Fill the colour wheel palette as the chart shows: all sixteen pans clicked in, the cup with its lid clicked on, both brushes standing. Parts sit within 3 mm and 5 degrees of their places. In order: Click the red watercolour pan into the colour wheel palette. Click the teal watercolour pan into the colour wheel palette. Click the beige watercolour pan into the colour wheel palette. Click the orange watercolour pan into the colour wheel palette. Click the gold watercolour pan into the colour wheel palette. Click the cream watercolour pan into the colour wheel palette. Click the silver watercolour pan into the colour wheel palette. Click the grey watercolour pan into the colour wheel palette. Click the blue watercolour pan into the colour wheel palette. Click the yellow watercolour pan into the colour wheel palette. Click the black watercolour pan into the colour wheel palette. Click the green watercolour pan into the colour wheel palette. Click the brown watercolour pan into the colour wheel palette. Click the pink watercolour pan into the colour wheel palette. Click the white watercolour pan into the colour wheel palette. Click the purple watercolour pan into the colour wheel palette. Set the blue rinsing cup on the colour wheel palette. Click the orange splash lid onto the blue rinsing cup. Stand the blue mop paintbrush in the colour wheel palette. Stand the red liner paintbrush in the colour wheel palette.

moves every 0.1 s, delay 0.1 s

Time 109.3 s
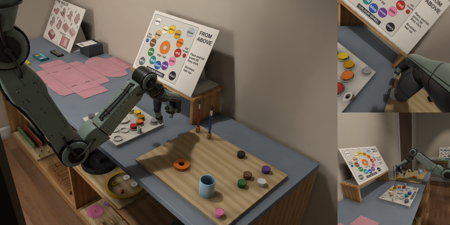C531 R501683546503600503570496571021t520528649i520585650m508552589r487548579e422670476

R553499458500511499500
R555500461500511499500
R557501464499511500500
R560499470499511499500
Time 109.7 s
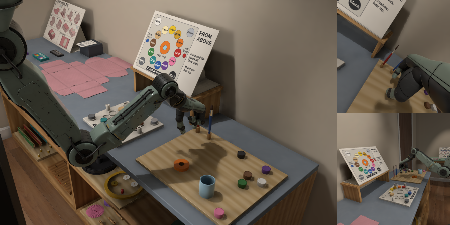C531 R524683528503600503581496559022t520528649i520585650m508552589r487548580e433667473

R562498477499510499500
R562499483499510499500
R561501487500510498500
R554505489500510498500
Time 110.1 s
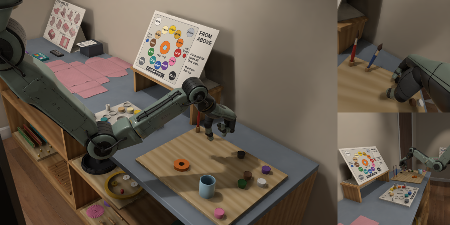C531 R551682518503600501589497546022t520528649i520585650m508552589r487548580e450658474

R544508491500509498500
R528512495500506498500
R512515499500504498500
R504511501
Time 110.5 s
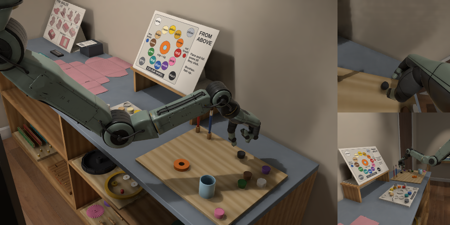C531 R571686514503600501594497535022t520528649i520585650m508552589r487548580e462648475

R500505501
hold
hold
hold
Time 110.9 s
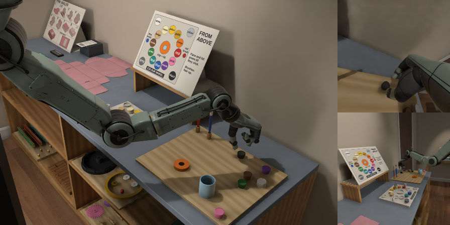C531 R571689514504600501594496533022t520528649i520585650m508552589r487548580e461649475

R500511501
R501521501
R500525501
R500522501500500500500t500502500
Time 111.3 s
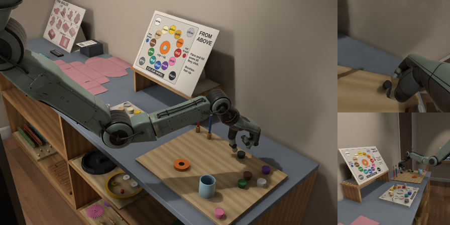C531 R572694514504600501594495533022t520528649i520585650m508552589r487548580e461649475

R500514500t500505500i500496500
R500504500i501492500
Rt500504500i500496500
Rt500504500i500496500
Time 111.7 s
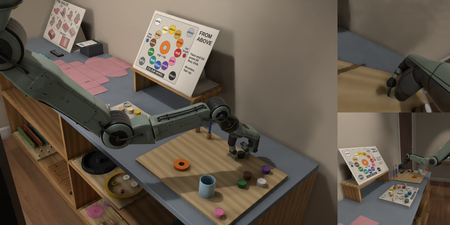C531 R572700515504600501594496533016t520532649i520581650m508552589r487548580e460650475

Rt500503499i500497499
R500498500t501510497i502489497m500500497r500501497
R501487501t501517495i503482495m500500496r500500496
R501474501t502519495i503482495
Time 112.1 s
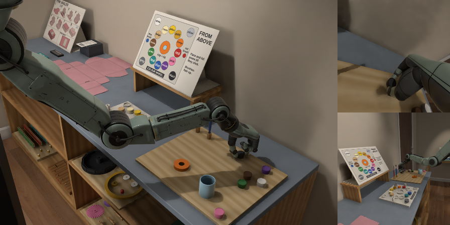C531 R572700515504600501594496533013t520533648i521579650m508553589r487548579e460650475

R500468500i502482495m500500496r500500497
R499470500t502519495m500500496r500500497
R499482500m500500496r500500497
R500494500m500500496r500501497
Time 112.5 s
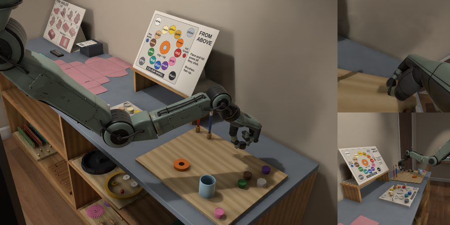C531 R572687515505600501594495533012t520534648i520578650m508553583r487549574e462648476

Rm500500496r500501497
R500500500
R498499500m500500497r500501497
R489495502500498500500
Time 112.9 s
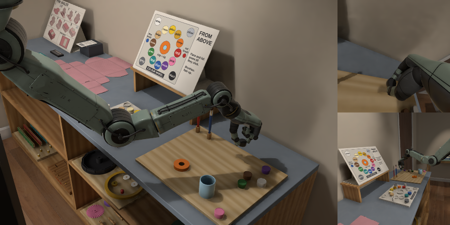C531 R572686515504600501594495533012t520534648i520578650m508553579r487549571e462648476

R478491504500497500500m500501498r500501498
R462491508500497500500
R449494512500496501500r500501499
R445497513499490501500
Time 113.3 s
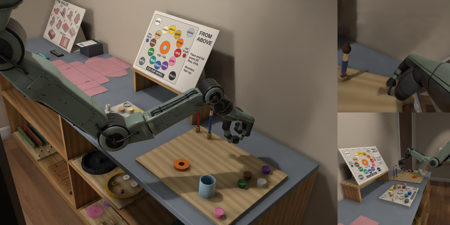C531 R562683517505600501593495536013t520534648i520578650m508554576r487551568e455654475

R447499511499483501500
R446500511500478501500
R443499512500476502500
R438499512500478502500
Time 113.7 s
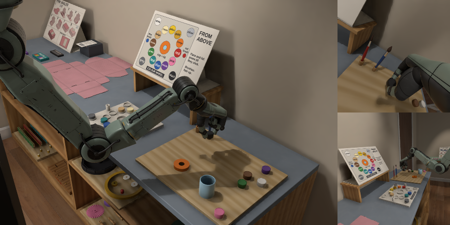C531 R538682521505600502582495556013t520534648i520578650m508554576r487551568e441663473

R434500513500480502500
R434500513500481502500
R435500512500481501500
R434503513500480502500
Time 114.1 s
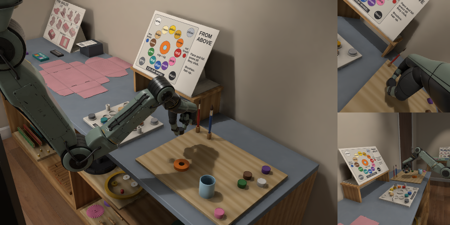C531 R509681526504600503561495579013t520534648i520578650m508554576r487551568e426670469

R434505514500479502500
R439505514500477502500
R443504512500476502500
R445504512500481502500
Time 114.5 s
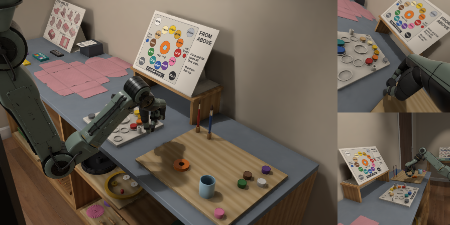C531 R481683531503600503533496594013t520534648i520578650m508554576r487551568e412674465

R446505513501488501500
R450508511501493501500
R458511509500496501500
R473513506500497501500
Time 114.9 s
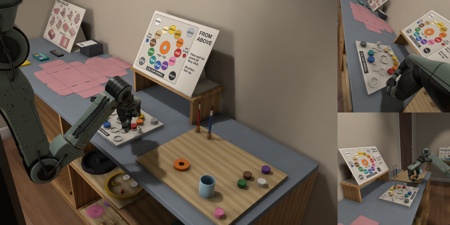C531 R457685536502600504513496599013t520534648i520578650m508554576r487551568e400675460

R487514503500497501500
R495509502
hold
R500500500501500501500
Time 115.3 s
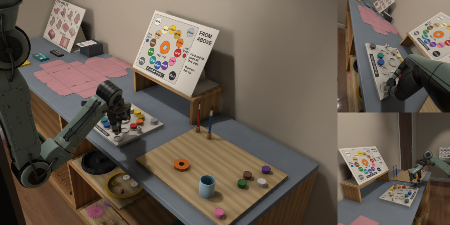C531 R450690537502600504510496599013t520534648i520578650m508554576r487551568e395676456

hold
hold
hold
R500506499
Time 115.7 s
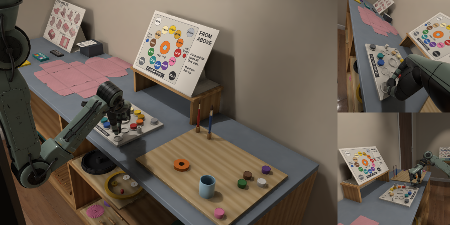C531 R450690537501600504510495599013t520534648i520578650m508554576r487551568e395676456

R500512499
R500513499
R500511499
R500509499
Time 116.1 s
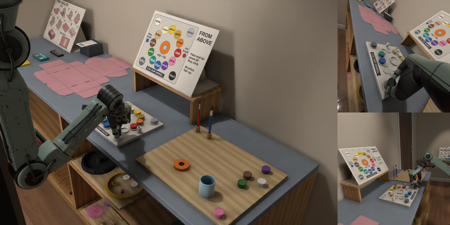C531 R450694537501600504510496599013t520534648i520578650m508554576r487551568e393676455

R500508500
R499508500
R499507500
R500506500
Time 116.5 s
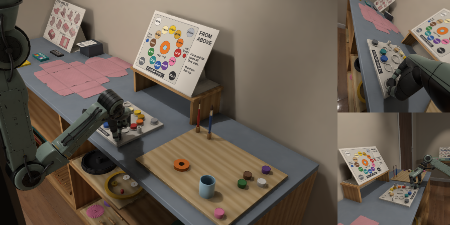C531 R449698537501600504510496599012t520535648i520578650m508554576r487551568e392675453

R500505500
hold
hold
R500502500t501509498i502490498
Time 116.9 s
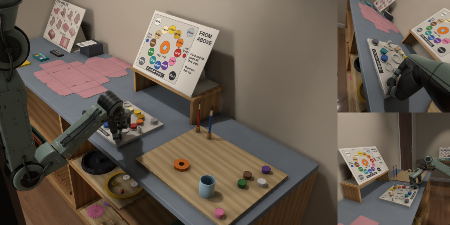C531 R450699537501600505510495599012t520535648i520578650m508554576r487551568e391675453

R500501500t500499500i500499500
R500500500i500501500
R500499500
Rt500499500i500501500
R500497500
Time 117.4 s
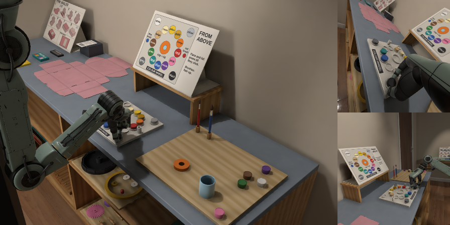C531 R450699537501600504510496599015t520533648i520580650m508554576r487551568e391676453

R500488500t500498500i499502500
R501479499t500499500i499501500
R509476495500502500500t500497500i499502500m500499502r500499502
R519477489500504500500t500497500i500502500m500499507r500498506
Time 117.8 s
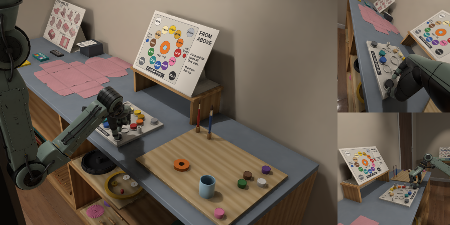C531 R450694537501600505510495599018t519531648i520582650m508554576r487551568e393676455

R535481480500505500500t500497500r500499506
R546486474499505500500m500501506r500499507
R547490473499510500500m500501505r500499506
R544494474499517500500m500501504r500499505
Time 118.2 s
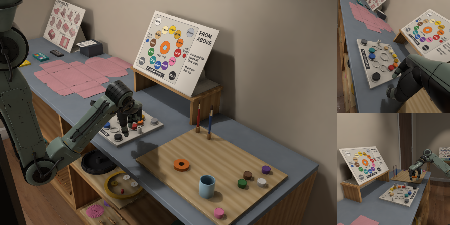C531 R464685529501600505517495598021t519528648i520584650m508553583r487550574e401675460

R543496474499521500500
R545497473499524500500m500500502
R551498472499525499500
R555499470499524499500m500500502
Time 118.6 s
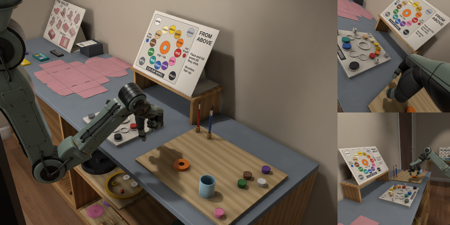C531 R484683518501600504545496589022t519528648i520584650m508553587r487549579e408675461

R556499468499522499500m500499502
R555499468499521499500
R556499467499521499500
R557499466499521499500
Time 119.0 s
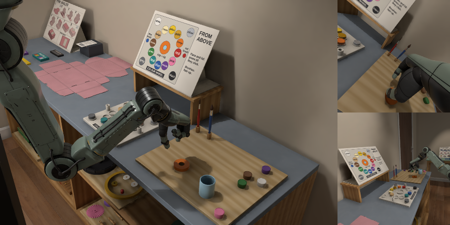C531 R508683505502600503572496569021t519528648i520584650m508552589r487549579e419673462

R555499468499523498500
R552499471499525498500
R545500474499525499500
R541501477499523499500
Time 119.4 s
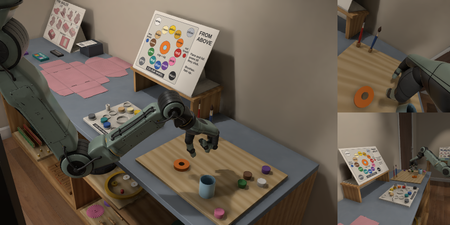C531 R533682491503600502592497540021t519528648i520584650m508552590r487549579e433668462

R546503478499518498500
R551505476499512498500
R547508476500507499500
R539510477500505499500
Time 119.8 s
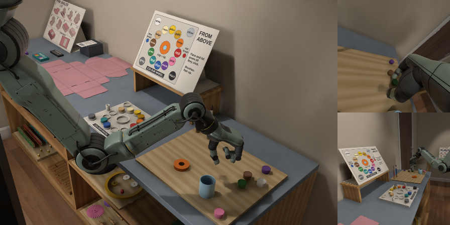C531 R553683481503600500599497514021t519528648i520584650m508552590r487549579e445662462

R524511484499504498500
R511512492499503498500
R504509498
hold
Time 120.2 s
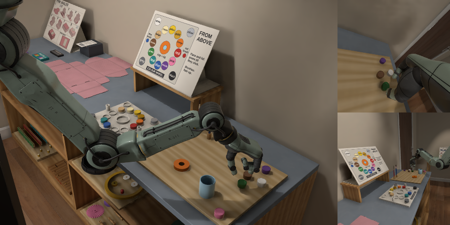C531 R565688474503600500600497508021t519528648i520584650m508552590r487549579e453658460

hold
hold
hold
R501512501
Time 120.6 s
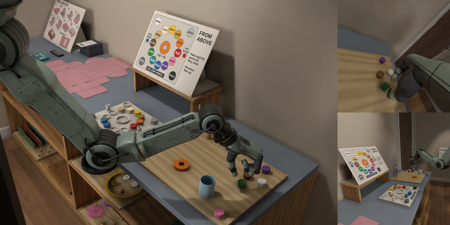C531 R566689474504600500600496508021t519528648i520584650m508552590r487549579e452658460

R502524502
R501526501
R501519500t500501501i500497500
R500511499t500504501i500494500
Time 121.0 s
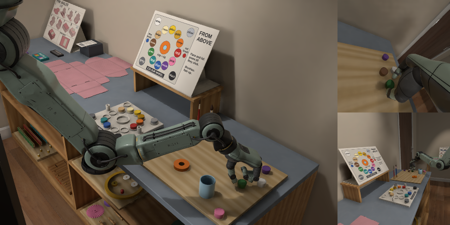C531 R566698474504600500600496508021t519528648i520584650m508552590r487549579e451659460

R499504499t500505500
R499502500t500506500i501494500
Rt500504499i500496499
Rt501511497i502489497m500500497r500500498
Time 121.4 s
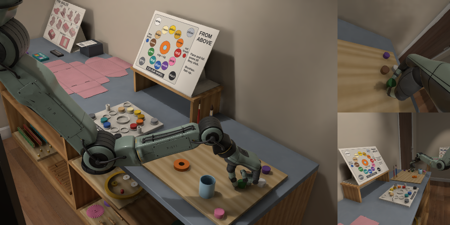C531 R566700474504600500600496508014t519532649i520579651m508552590r487549579e450659460

R500498500t502518495i503483495m500499496r500500496
R501487500t502519495i503482495
R501474499t502519495i503481494m500500496r500500497
R500468500m500500496r500500497
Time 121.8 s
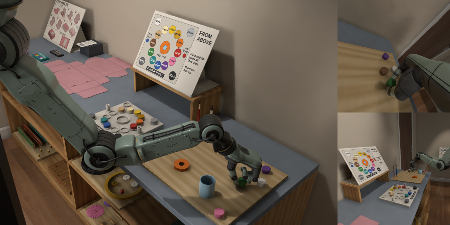C531 R566696474504600500600496508012t520534649i521577650m508551586r487549576e451659460

R500470501t502518495i502483495m500500496r500500497
R500482501t502517495m500500496r500501497
Ri502484495m500500496r500501497
hold
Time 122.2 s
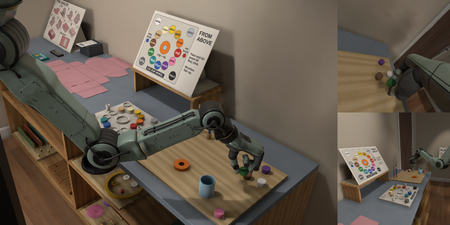C531 R566686474504600500600496508012t520534648i521577650m508552580r487549572e453657461

Rt502516496m500501497r500501497
R499498501
R493494506500498500500r500501498
R484490513500496500500m500501499r500501499
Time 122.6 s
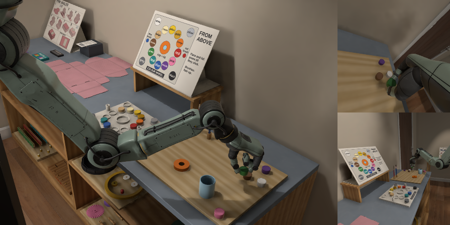C531 R566685475504600500600496508013t520533648i521577650m508553577r487551568e453657461

R471489524500495500500
R461491533500495500500
R459494534500492501500
R462498530500487501500
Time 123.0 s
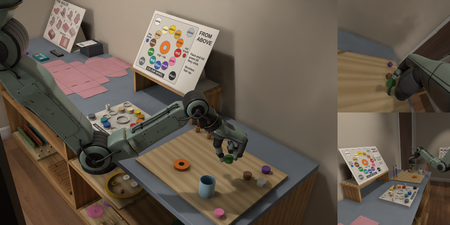C531 R552681486505600500599495516013t520533648i521577650m508554576r487551568e446662463

R469500524500482501500
R473500520500478501500
R473500521501476501500
R470501523501475501500
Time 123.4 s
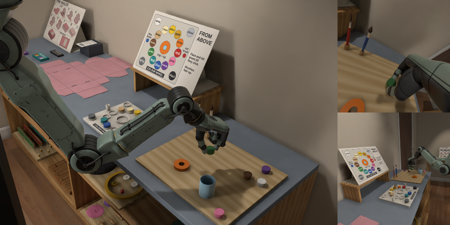C531 R538681496505600501590495543013t520533648i521577650m508554576r487551568e437666464

R467501526500476501500
R463501529500476501500
R458502535501476501500
R455502539501476501500
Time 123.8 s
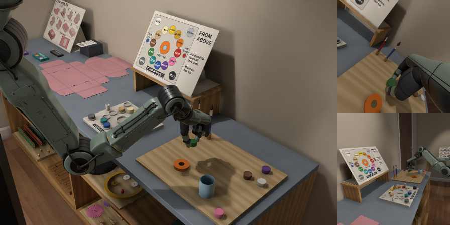C531 R522681508505600502568495573013t520533648i521577650m508554576r487551568e432668464

R453503541500476501500
R452503541500476502500
R451502541501476502500
R449501541501477501500
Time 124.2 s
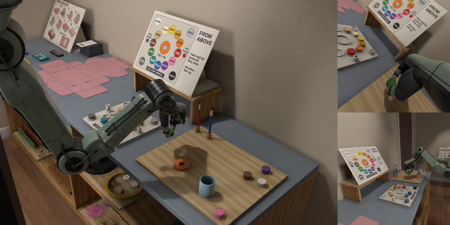C531 R500682525503600503538496592013t520533648i521577650m508554576r487551568e425670467

R448501540500477501500
R449500538501476501500
R453500537501476501500
R456500535501476501500
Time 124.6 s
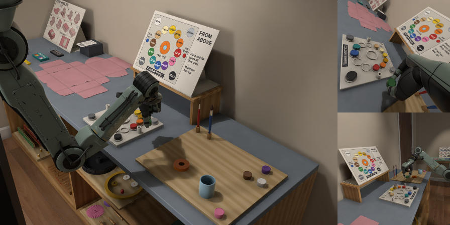C531 R477682542502600504503496600013t520533648i521577650m508554576r487551568e420671471

R461499533501476501500
R466500529500476502500
R470501525500476502500
R473501522501476501500
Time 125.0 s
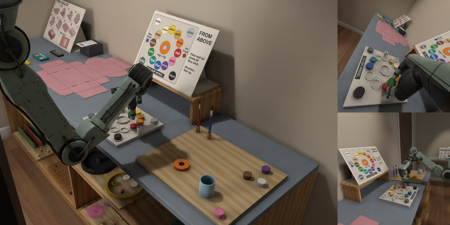C531 R460682555500600504467497594013t520533648i521577650m508554576r487551568e421670478

R475501521501476501500
R475502522500477501500
R466505528500484501500
R458507534501492501500
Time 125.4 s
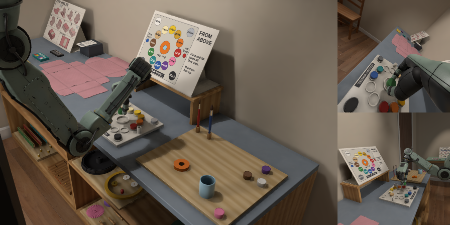C531 R448683565498600503437496578013t520533648i521577650m508554576r487551568e423667486

R459510532501496500500
R465512526501497500500
R478513516501497500500
R489512508501497501500
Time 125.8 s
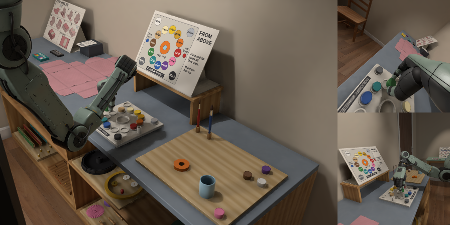C531 R431688577498600503431496573013t520533648i521577650m508554576r487551568e417667491

R496507503
R499502500
hold
R500500500
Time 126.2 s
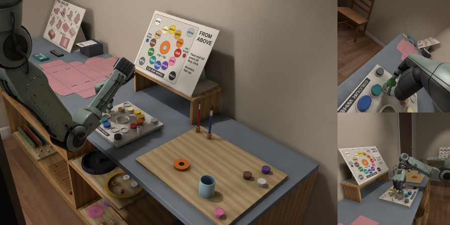C531 R430690578497600504430495571013t520533648i521577650m508554576r487551568e416667491

hold
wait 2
R500507501
R501513502
R500514502
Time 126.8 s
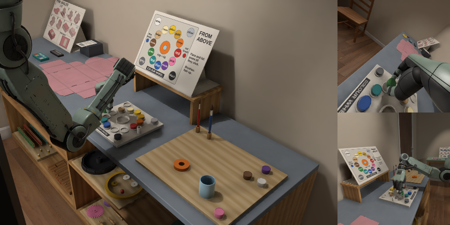C531 R430692579497600504430495571013t520533648i521577650m508554576r487551568e416667491

R500511501
R501509500
R502507500
R501506500
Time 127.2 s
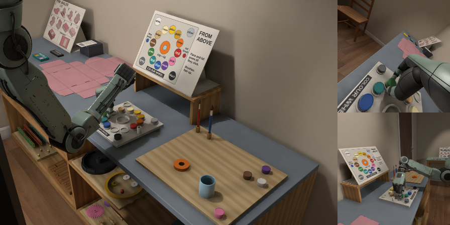C531 R430697579497600504430495571013t520533648i521577650m508554576r487551568e415668490

R500506500
R500505501500500499500
R500505501
hold
